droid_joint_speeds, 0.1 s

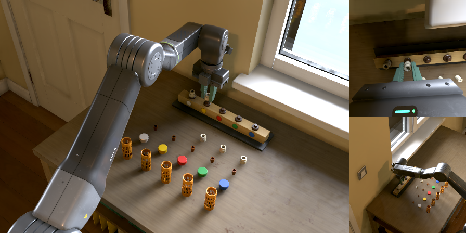R joints -10 67 35 0 78 10, 782 63 79, 0 -1 -100, 1 -100 1, 20. Torso joints 455. Base. Camera -86 -402 940, 59 40 -70, 59 -81 3

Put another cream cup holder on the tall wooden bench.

[0.00, -0.06, 0.04, 0.00, 0.01, 0.00, 0.86, 0.000, 0.000, 0.000, 0.00]
